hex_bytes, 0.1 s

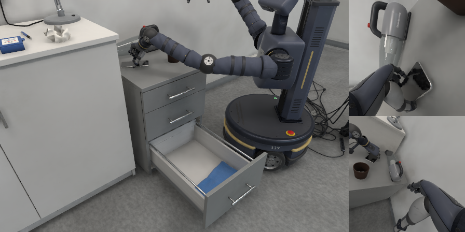R 135 267 1572, 0 100 0, -99 0 12, 96, tips 15 -12 123, 21 106 124, 4 106 125, -13 107 122, -28 104 102. L -232 528 1293, -51 85 -10, 21 1 -98, 46, tips 12 -4 124, 14 -88 125, 6 -44 68, -10 -40 61, -21 -40 55. Camera 1140, -1 57 82, 100 2 0

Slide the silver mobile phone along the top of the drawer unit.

800800800800800800000800800800800800800800800800800800800800800800800800800800800800AB7800800800800800800800800800800800800800800800
